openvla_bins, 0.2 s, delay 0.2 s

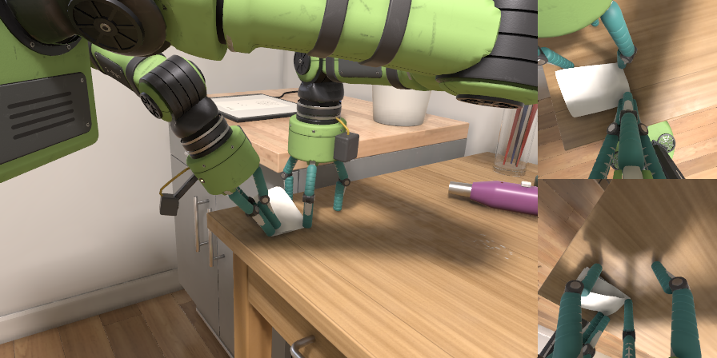R 66 47 695, -3 92 38, 95 -9 30, 79. L 1 65 627, 51 76 41, 62 1 -79, 2. Camera 286, 1 -94 -33

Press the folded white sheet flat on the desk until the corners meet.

128 128 128 128 128 128 194 127 121 132 128 110 122 0
